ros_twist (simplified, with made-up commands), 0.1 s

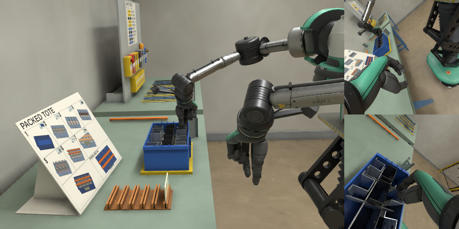R 514 -310 104, 1 -2 -100, -9 -100 2, 0, tips 15 40 124, 24 50 126, 6 52 125, -10 43 56, -22 42 51. L 334 278 169, -3 -3 -100, -9 100 -3, 23, tips 15 -28 124, 24 -66 125, 6 -66 125, -10 -40 66, -21 -39 59. Base. Camera 454 1030 507, 7 -97 -25, -100 -6 -4

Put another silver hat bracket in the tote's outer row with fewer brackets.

right_twist: {linear: {x: -0.003, y: -0.001, z: -0.046}, angular: {x: 0.00, y: 0.00, z: 0.00}}
right_gripper: {position: 0.000}
right_thumb: {thumb_x: 0.000, thumb_y: 0.000, thumb_z: 0.000}
right_index: {index_x: 0.000, index_y: 0.000, index_z: 0.000}
right_middle: {middle_x: 0.000, middle_y: 0.000, middle_z: 0.000}
right_ring: {ring_x: 0.000, ring_y: 0.000, ring_z: 0.000}
right_little: {little_x: 0.000, little_y: 0.000, little_z: 0.000}
left_twist: {linear: {x: 0.000, y: 0.000, z: 0.000}, angular: {x: 0.00, y: 0.00, z: 0.00}}
left_gripper: {position: 0.023}
left_thumb: {thumb_x: 0.000, thumb_y: 0.000, thumb_z: 0.000}
left_index: {index_x: 0.000, index_y: 0.000, index_z: 0.000}
left_middle: {middle_x: 0.000, middle_y: 0.000, middle_z: 0.000}
left_ring: {ring_x: 0.000, ring_y: 0.000, ring_z: 0.000}
left_little: {little_x: 0.000, little_y: 0.000, little_z: 0.000}
cmd_vel: {linear: {x: 0.000, y: 0.000}, angular: {z: 0.00}}
